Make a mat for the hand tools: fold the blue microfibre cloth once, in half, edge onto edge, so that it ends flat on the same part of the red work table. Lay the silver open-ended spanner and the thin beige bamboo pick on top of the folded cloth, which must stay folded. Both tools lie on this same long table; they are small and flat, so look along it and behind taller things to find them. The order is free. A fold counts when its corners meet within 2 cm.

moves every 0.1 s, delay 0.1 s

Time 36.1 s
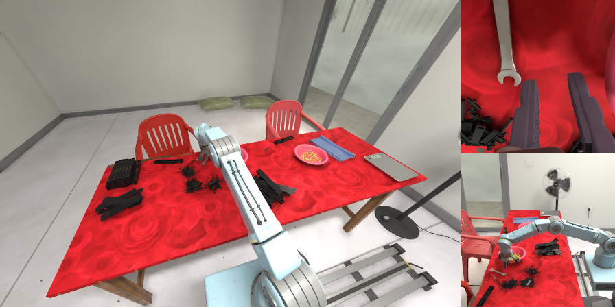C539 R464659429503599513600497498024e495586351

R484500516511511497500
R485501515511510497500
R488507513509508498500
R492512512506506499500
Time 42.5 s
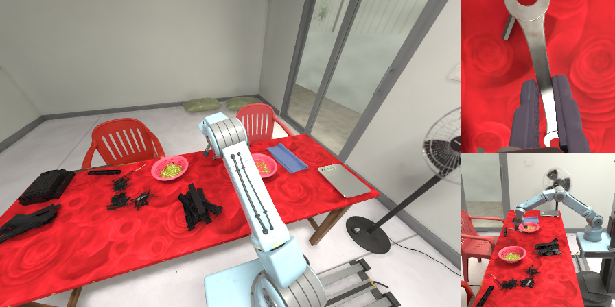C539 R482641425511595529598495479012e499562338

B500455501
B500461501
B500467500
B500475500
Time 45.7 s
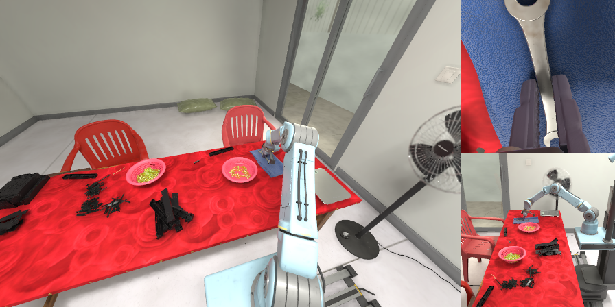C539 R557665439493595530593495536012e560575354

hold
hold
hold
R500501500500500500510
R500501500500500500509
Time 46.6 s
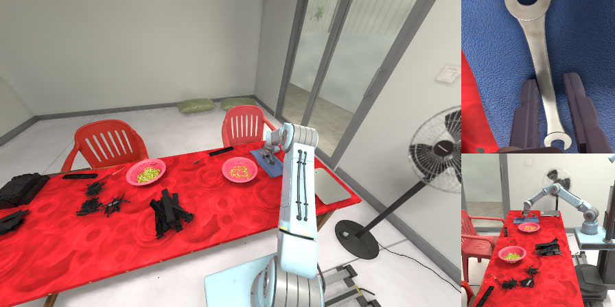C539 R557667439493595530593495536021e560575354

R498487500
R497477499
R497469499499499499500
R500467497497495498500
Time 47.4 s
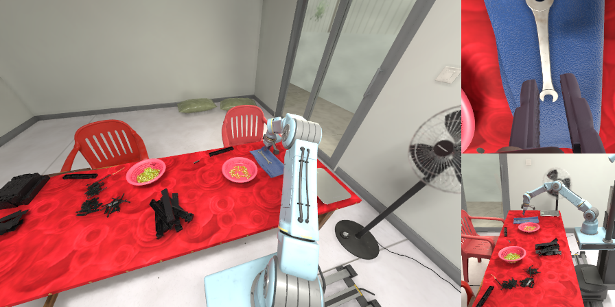C539 R557648437494597522588495548018e558569351

R506489495491487496500
R507490495491487496500
R506491496492488496500
R504493497493491497500
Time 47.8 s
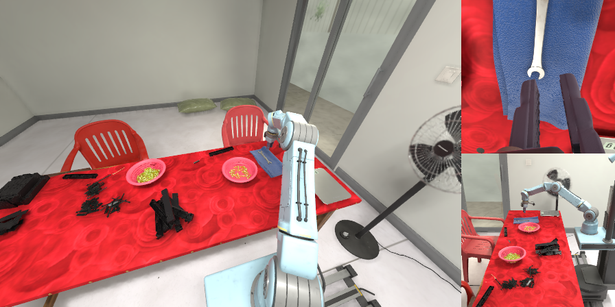C539 R560644435497600508577497564018e557572353

R503495498495494498500
hold
hold
hold
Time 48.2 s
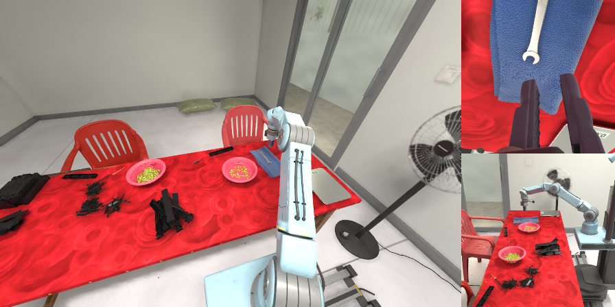C539 R562641434500600500570500572018e556574354

B500502500
B500506500
B500513500
B500520500
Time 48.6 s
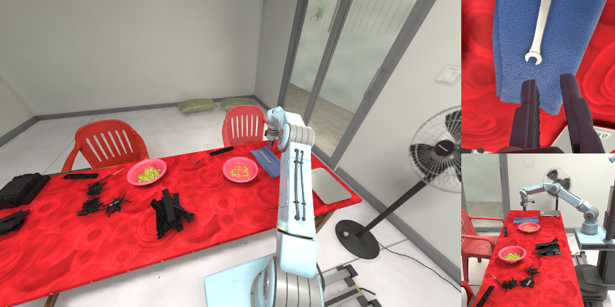C539 R562641434500600500570500571018e557574354

B500526500
B500532500
B500538500
B500544500
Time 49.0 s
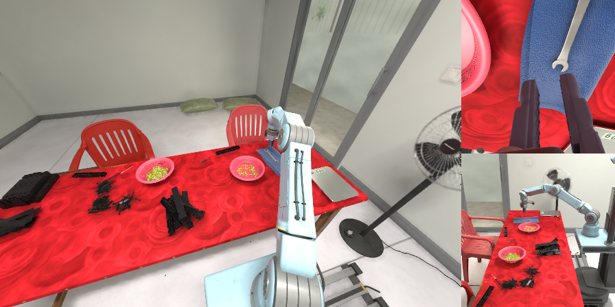C539 R562641434500600500570500571018e558574355

B500549500
B500553500
B500557500
B500561500
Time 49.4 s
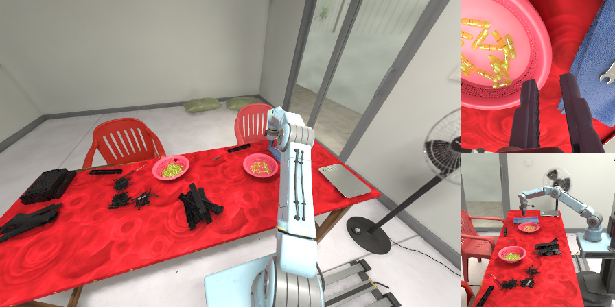C539 R562641434500600500570500571018e556574354

B500563500
B500566500
B500567500
B500570500
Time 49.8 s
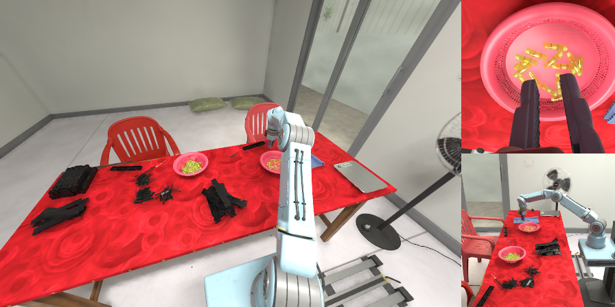C539 R562641434500600500570500571018e556574354

B500570500
B501568500
B501568499
B499566500
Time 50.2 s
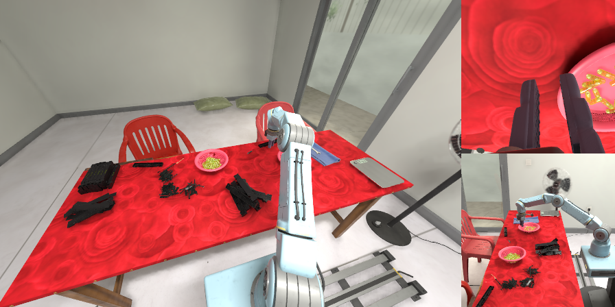C539 R562641434500600500570500571018e560574355

B499564500
B501563500
B501559500
B499554500
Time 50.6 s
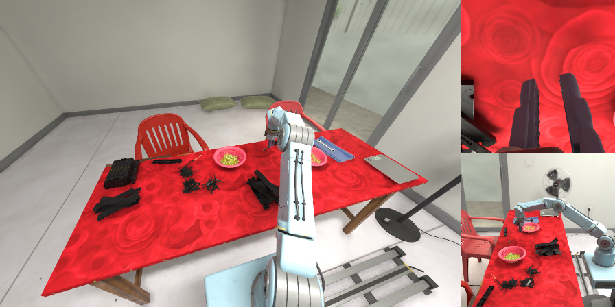C539 R562641434500600500570500571018e560574355

B500550500
B501546500
B500540500
B499535500
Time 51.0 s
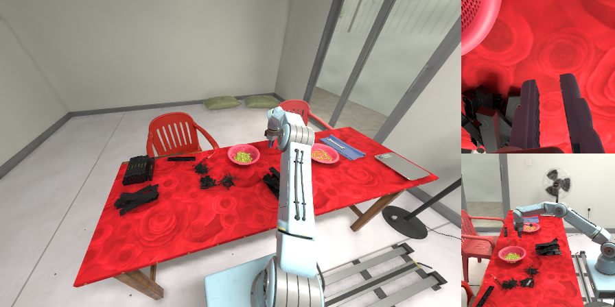C539 R562641434500600500570500571018e558574355

B500529500
B501522500
B500516500
B499509500
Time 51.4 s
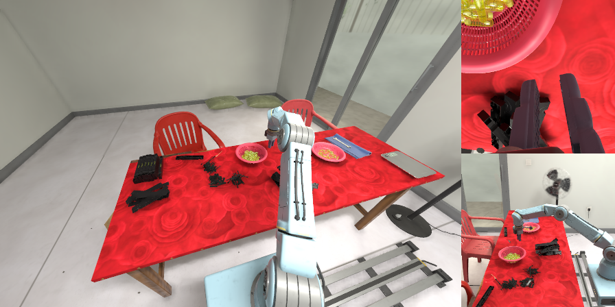C539 R562641434500600500570500571018e557574354

hold
hold
hold
hold
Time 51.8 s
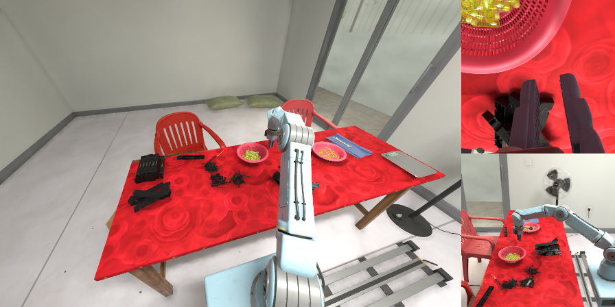C539 R562641434500600500570500571018e556574354

hold
R501501501500497500500
R502502502500494500500
R504504504500490500500
R505505505500486500500
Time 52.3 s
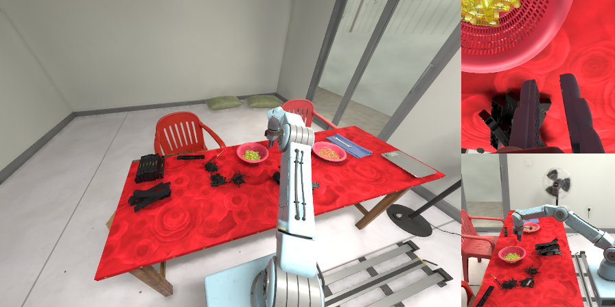C539 R562642435500600500567500575018e557575355

R505505506500484500500
R505505506500483500500
R505506506500483500500
R506506506500482501500
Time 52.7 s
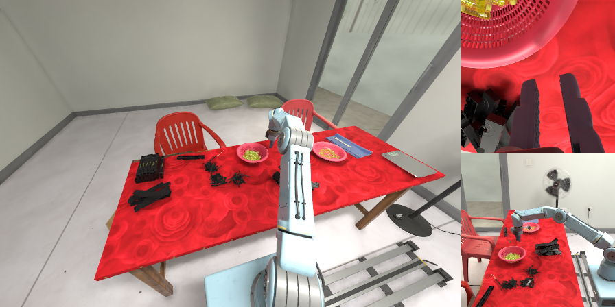C539 R565644437500600500545500589018e559581357

R506506507500482501500
R506506507500483500500
R505506506500483500500
R505507505500484500500
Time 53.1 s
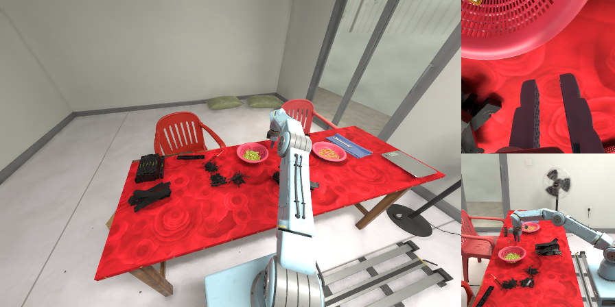C539 R567646440500600500522500598018e560586359

R503510504500486500500
R500514502500488500500
R498518501501489500500
R497520500501489500500
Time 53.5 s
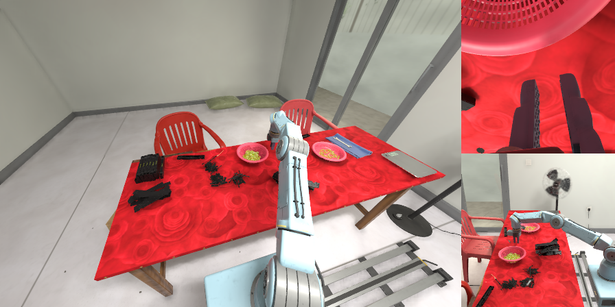C539 R568651441500600500500500600018e560592361

R495518499500491500500
R494513499500494500500
R492507499
R491503499500499500500
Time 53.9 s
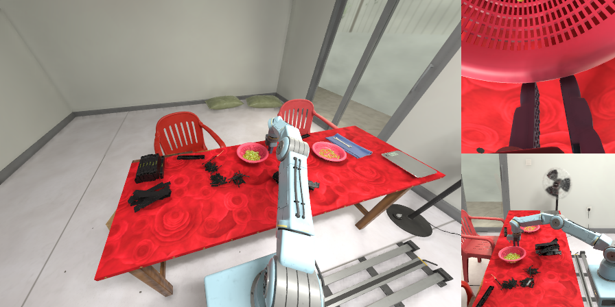C539 R566658441500600500486500599018e561593361

R488501498
R487500498
R484500498
R483500498
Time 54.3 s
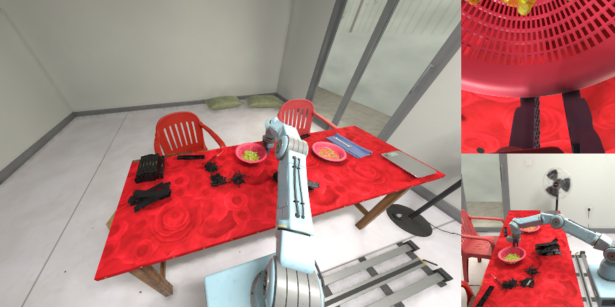C539 R561659441500600500486500599018e558590361

R483499498
R482499497
R482500497
R483500498
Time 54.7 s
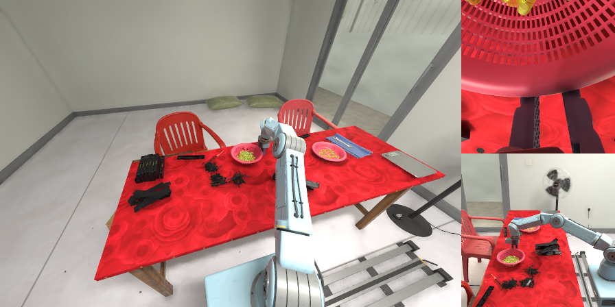C539 R554659440500600500486500599018e556588361

R483500498
R483500497
R484500497
R485500498
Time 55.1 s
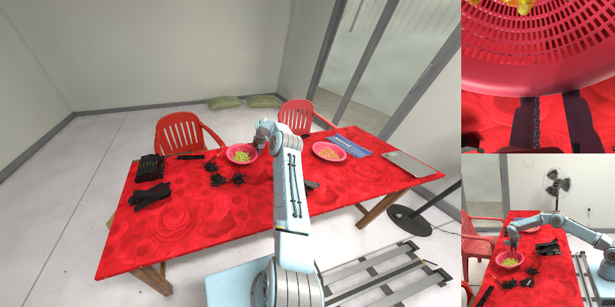C539 R546659439500600500486500599018e552586360

R487500498
R491500499
R495500500
hold
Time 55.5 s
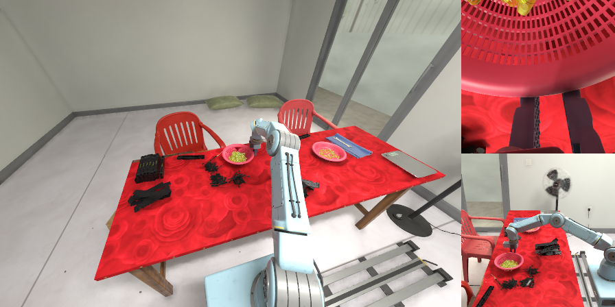C539 R541659438500600500486500599018e549585360

hold
hold
R503493500
R505484500
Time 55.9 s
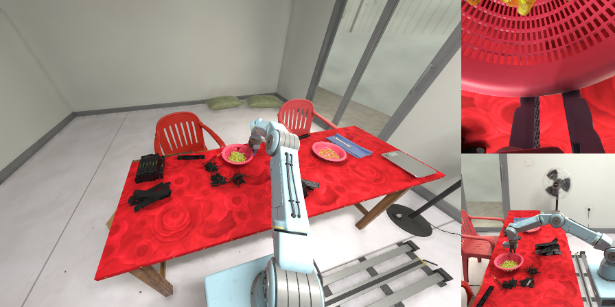C539 R540659438500600500486500599018e549585360

R504474500500497498500
R499470501500494496500
R487473502501490495500
R476482502502487493500
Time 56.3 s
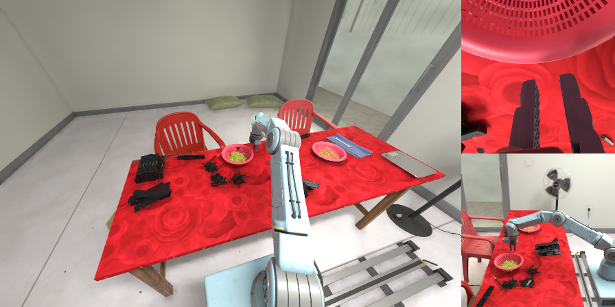C539 R541648438504600501479500598018e546579358

R466493503503486492500
R462500504504486492500
R460504504505486492500
R460504504505486492500
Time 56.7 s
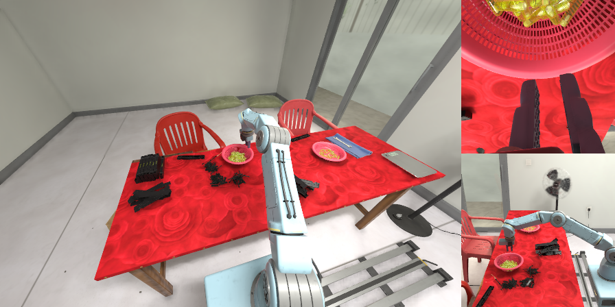C539 R525645439515599508459499591018e534577357

R460504504504486492500
R459504505504485492500
R459504505505486492500
R460503504505486492500
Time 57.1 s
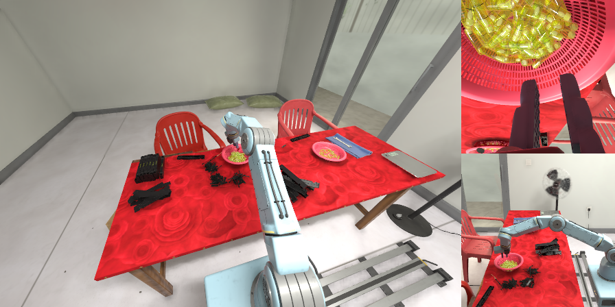C539 R510646441523596517442499581018e524579357

R458504504504486492500
R460504505504486492500
R461504505504486493500
R465505505504488493500
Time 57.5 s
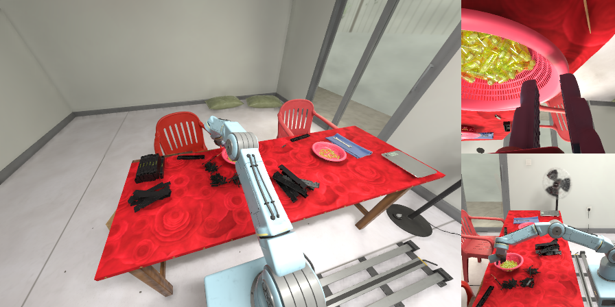C539 R492648443529591529426502567018e510584356

R475511507504491495500
R487517509502493497500
R499519510501496498500
R504520509
